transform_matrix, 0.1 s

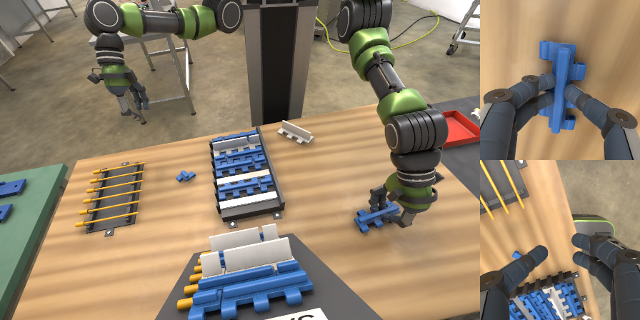R 328 -381 192, -9 -1 -100, -99 -13 9, 27, tips 0 -22 145, 12 21 146, -12 21 146. L 484 314 33, -7 -4 -100, 88 46 -9, 8, tips 0 13 145, 12 -12 146, -12 -12 147. Base. Camera 791 58 576, -61 -20 -77, -19 98 -10
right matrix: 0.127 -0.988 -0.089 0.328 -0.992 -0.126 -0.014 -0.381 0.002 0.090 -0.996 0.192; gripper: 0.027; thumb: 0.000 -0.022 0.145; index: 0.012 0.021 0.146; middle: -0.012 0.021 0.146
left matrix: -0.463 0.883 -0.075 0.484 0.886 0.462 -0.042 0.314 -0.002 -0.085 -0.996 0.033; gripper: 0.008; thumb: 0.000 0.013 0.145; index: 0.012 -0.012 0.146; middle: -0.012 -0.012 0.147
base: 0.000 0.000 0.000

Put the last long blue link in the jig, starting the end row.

right matrix: 0.127 -0.988 -0.089 0.329 -0.992 -0.126 -0.015 -0.381 0.003 0.090 -0.996 0.193; gripper: 0.026
left matrix: -0.452 0.889 -0.077 0.485 0.892 0.450 -0.041 0.280 -0.002 -0.087 -0.996 0.060; gripper: 0.000; thumb: 0.000 -0.007 0.135; index: 0.012 0.003 0.139; middle: -0.012 0.003 0.139
